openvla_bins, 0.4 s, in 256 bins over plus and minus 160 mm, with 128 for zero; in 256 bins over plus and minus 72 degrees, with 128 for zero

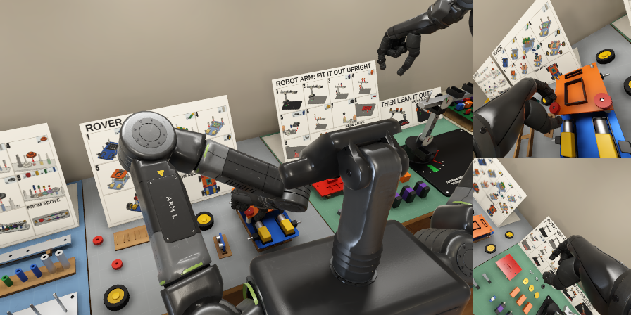R 386 -224 813, -1 77 64, -67 -48 56, 17, tips 15 24 124, 15 69 126, 7 44 74, -10 40 66, -21 40 59. L 34 138 862, -11 69 71, 68 57 -45, 38, tips 15 -20 125, 24 -73 125, 6 -74 125, -10 -40 66, -22 -39 59. Base. Camera 758, 0 -77 -64

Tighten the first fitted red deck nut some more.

128 128 128 128 128 128 48 128 128 128 128 128 128 128 128 128 128 128 128 128 128 128 128 128 129 128 128 128 84 128 124 128 128 132 128 128 133 128 128 128 128 128 128 128 128 128 128
